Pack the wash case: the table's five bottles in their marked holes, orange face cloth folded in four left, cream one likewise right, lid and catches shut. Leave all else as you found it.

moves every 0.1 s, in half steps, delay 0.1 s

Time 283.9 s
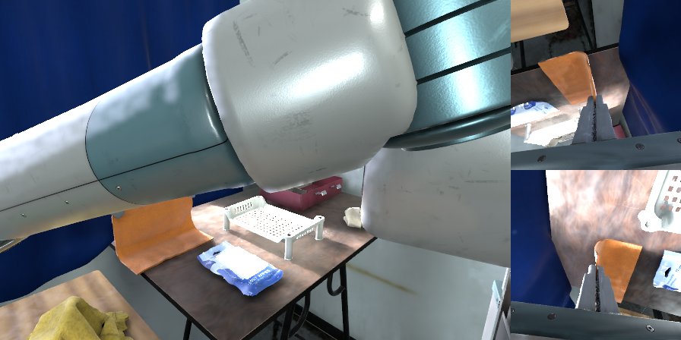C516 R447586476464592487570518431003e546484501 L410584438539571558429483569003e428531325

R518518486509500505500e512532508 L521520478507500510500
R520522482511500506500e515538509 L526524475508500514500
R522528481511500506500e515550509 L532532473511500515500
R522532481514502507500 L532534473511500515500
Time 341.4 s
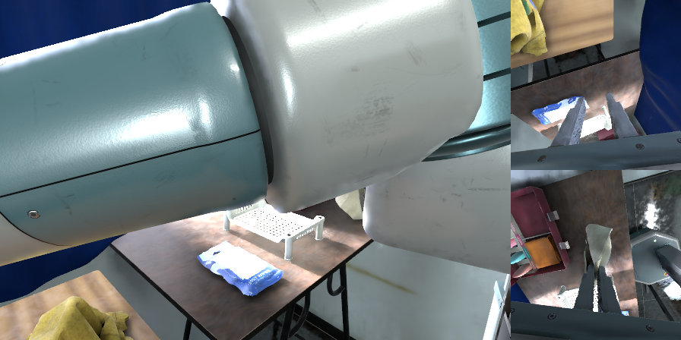C516 R586547507481598492540500408006e669475464 L422568401525579556431474568039e422523280

hold
hold
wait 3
R501494497e500506504 L501494497e501494502
R501484497e500496504 L501484497e501484502
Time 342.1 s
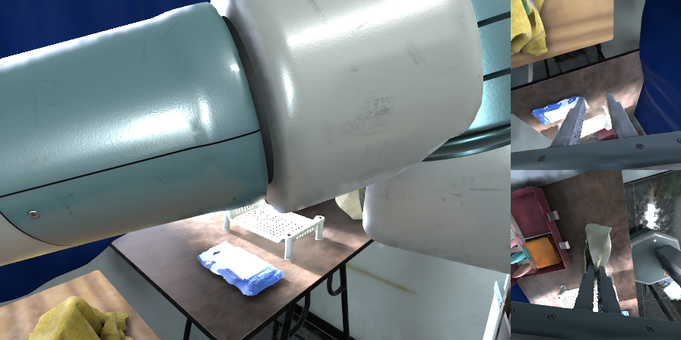C516 R586547507481598492540500408006e669475464 L422568401525579556431474568039e422523280

R499470498e500478504 L501470497e501470502
R501452497e499458503 L501454497e499456503
R500436496e498448501 L501438497e499446503
R500432496e498446501 L501434497e499444503
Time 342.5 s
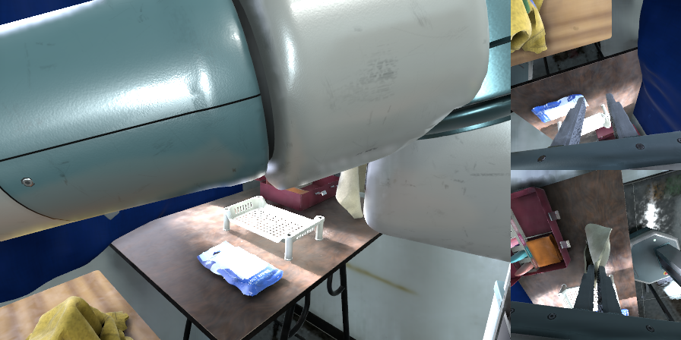C516 R586543507481598492540500408006e669472464 L422564401525579556431474568039e422519280

R501440497e499448503 L501440497e499446503
R501446497e499448503 L501444497e499448503
R501446497e499450503 L501446497e499448503
R501448497e499450503 L501448497e501450502
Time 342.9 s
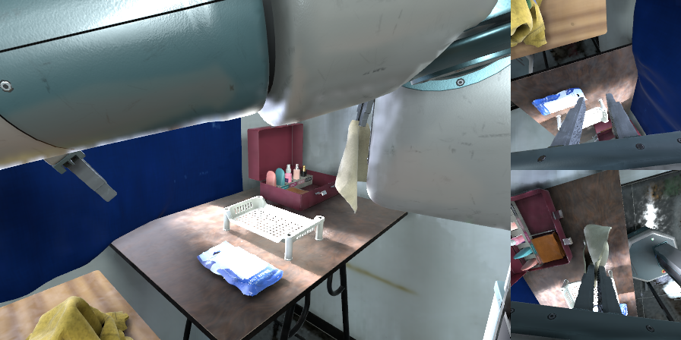C516 R586534507481598492540500408006e669463464 L422554401525579556431474568039e422510280

R501444497e499448503 L501446497e501448502
R501442497e499446503 L501444497e501446502
R500440496e499444503 L501442497e499444503
R500444496e499446503 L501444497e499446503
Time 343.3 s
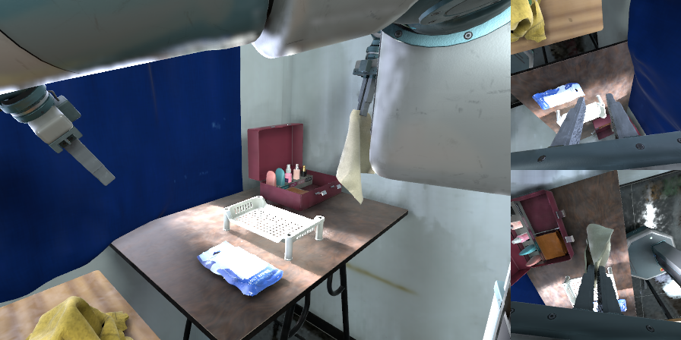C516 R586525507481598492540500408006e669455464 L422546401525579556431474568039e422501280

R501446497e499448503 L501446497e501448502
R501456497e499448503 L500456496e501452502
R501468497e499460503 L500470496e501466502
hold
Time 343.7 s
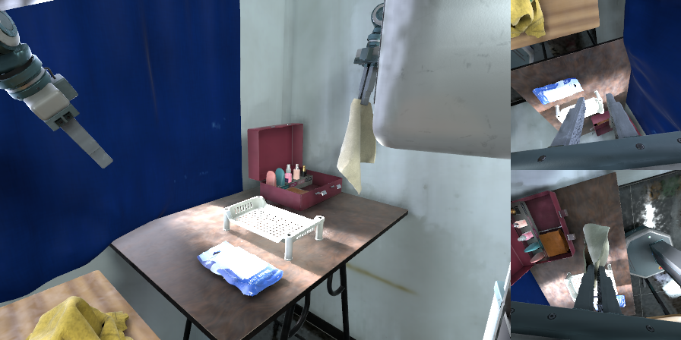C516 R586516507481598492540500408006e669446464 L422537401525579556431474568039e422492280

L501494497
hold
hold
hold
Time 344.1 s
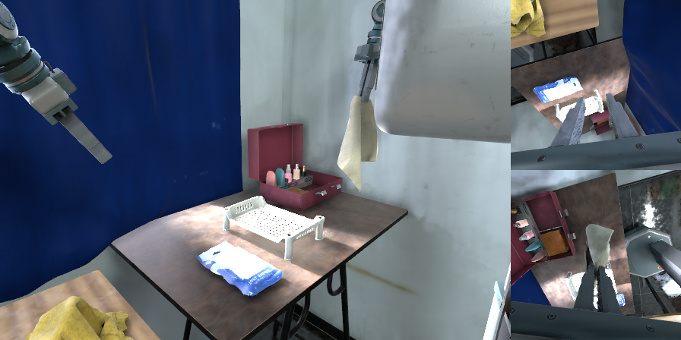C516 R586515507481598492540500408006e669443464 L422536401525579556431475568039e422490280

hold
hold
hold
hold
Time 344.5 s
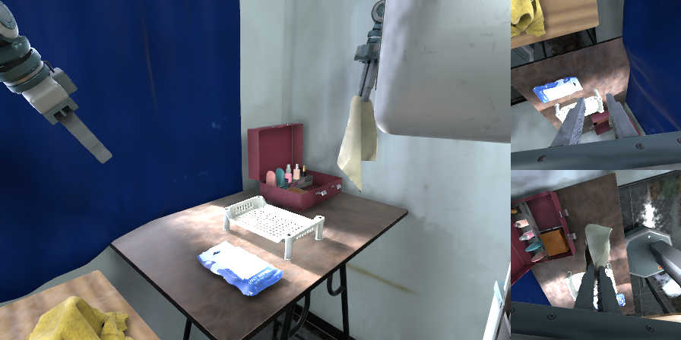C516 R586515507481598492540500408006e669443464 L422535401525579556431474568039e422490280

hold
hold
hold
hold
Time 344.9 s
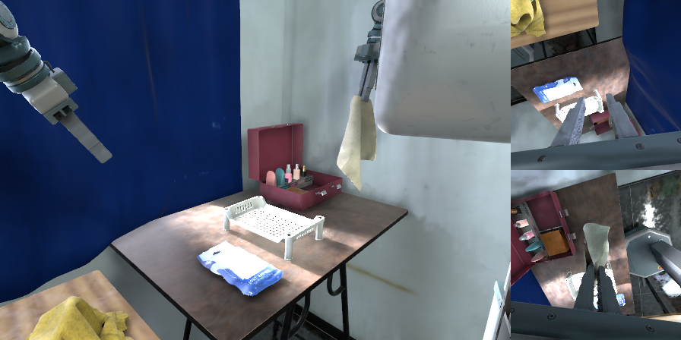C516 R586515507481598492540500408006e669443464 L422535401525579556431474568039e422490280

R496496495503494501500 L504498498502500499504
R491496491505488502500 L504500500501500497500
R484494488509478500500 L505502502503500497500
R477492484512472501500 L506504504502500495500
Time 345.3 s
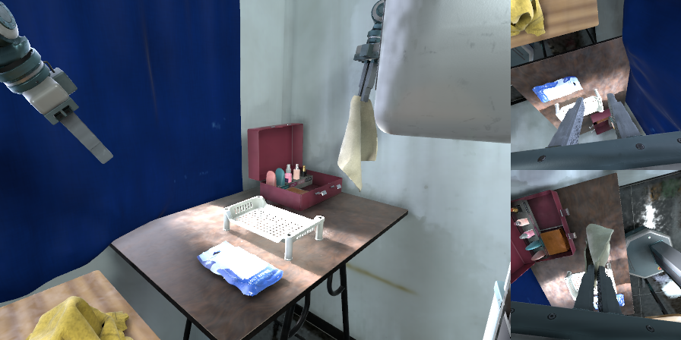C516 R585515507481598492542501409006e669443464 L422535401526579556431475567043e422490280

R472492482513464501500 L509506505504502494500
R471492480513462501500 L510506507503502492500
R469490479513460501500 L510506508503502492503
R469488479514460502500 L510506508503500492500
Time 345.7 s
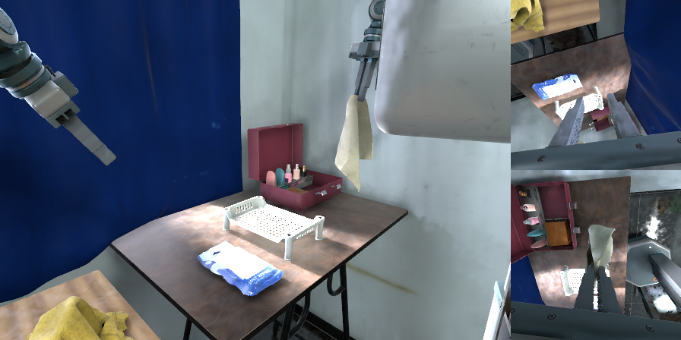C516 R581514504482598496558507419006e668444466 L423537402528577557430476568043e423492281

R468488477514458502500e488514518 L510506508505500491495
R468490477514458502500e488516518 L510506507505500491500
R468490477515458500500e486516522 L510506507506502493500
R469490479515458500500 L510506507504502494500
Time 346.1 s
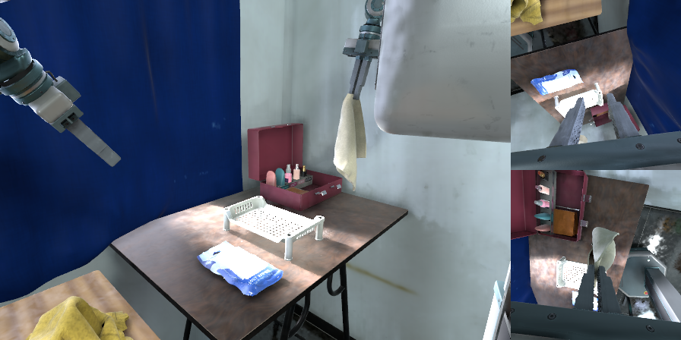C516 R576512501481598499575514435006e667446468 L425538404532575558429478567041e423494282

R466488478515458500500 L510506507504502494500
R466490478514458502500 L508506507503500492500
R466490478512458503500 L510506507503500492500
R466490478512458503500 L510506508505500491504
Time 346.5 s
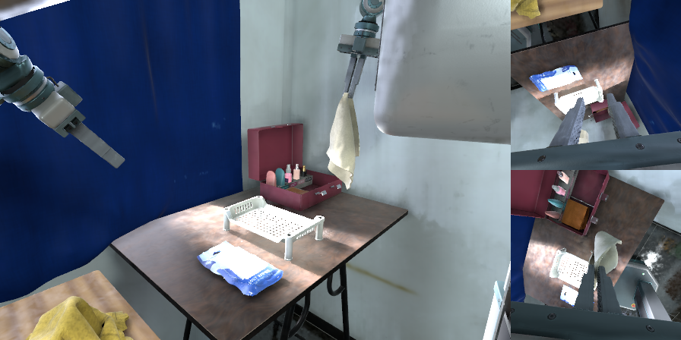C516 R570511498481598503588518456006e664447471 L426539405536572559429479568041e424496283

R463490477510458502500 L510504508505502491500
R462490478508458503500 L510506507503502492497
R459492477505456502500 L510506507503500492500
R459494477503456503500 L510506507504500494500
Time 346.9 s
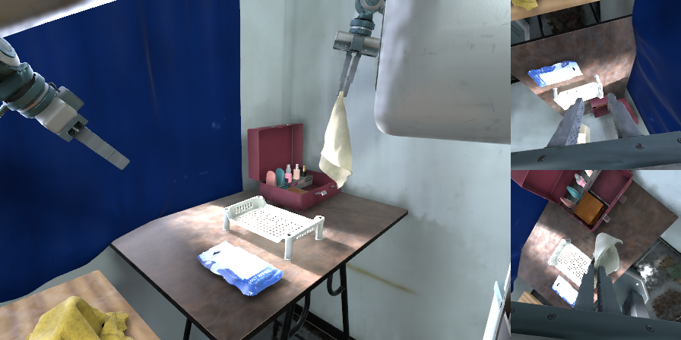C516 R564510495479598504595522479006e662449474 L427540407539569561429481568045e424499285

R459494477502456504500 L510506507506500493500
R459494477502456504500 L510506507506502493500
R459492477502456504500 L510506507505502491500
R458492475503456503500 L510506508503502492500
